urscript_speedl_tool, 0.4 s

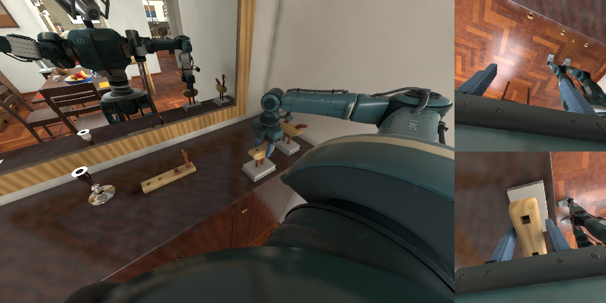R 144 407 462, 0 100 0, 55 0 -84, 52. L -548 245 -212, 0 100 0, 76 0 65, 110. Base. Head -41 42. Camera 525, 0 67 74, 100 0 0

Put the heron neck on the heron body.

speedl(in_tool([-0.013, -0.012, -0.088, 0.00, 0.00, -0.09]), a=5) # right
rq_move(135) # right
speedl(in_tool([0.000, 0.000, 0.000, 0.00, 0.00, 0.00]), a=5) # left
rq_move(0) # left
set_base([0.000, 0.000, 0.000])
set_head([0.00, 0.00])
